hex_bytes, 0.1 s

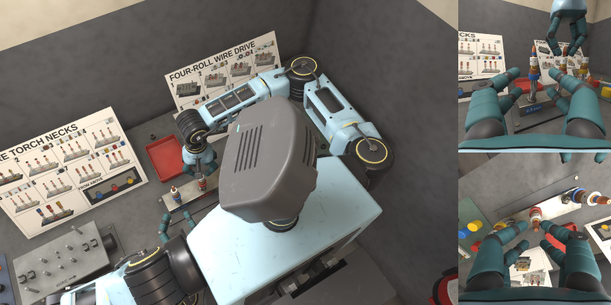R -104 902 469, 0 100 0, -99 0 -11, 18, tips 18 -17 131, 19 17 131, -19 17 131, -19 -17 131. L -173 959 336, -11 -22 97, 99 0 11, 42, tips 19 29 131, 19 -30 132, -19 -29 131, -19 29 131. Base. Camera 1079, -2 86 50, 100 2 0

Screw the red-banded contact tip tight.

8047FA805800800800D6B8008008008008008008008008008008008008008008008008008009FE800800800800800800800800800800800800800800800
